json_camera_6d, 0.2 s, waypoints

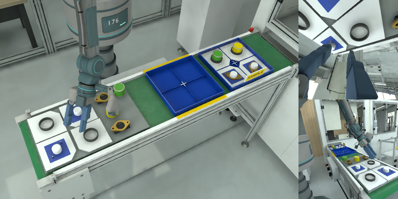R -256 107 1097, -21 94 28, 94 27 -20, 47. Camera 1030, 4 -62 -78
{"arm": {"position": [-0.256, 0.107, 1.097], "rotation": [0.262, -0.224, 0.939, 0.943, 0.267, -0.199], "gripper": 0.047}}

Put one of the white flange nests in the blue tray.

{"arm": {"position": [-0.292, 0.132, 1.080], "rotation": [0.349, -0.175, 0.920, 0.895, 0.352, -0.273], "gripper": 0.047}}
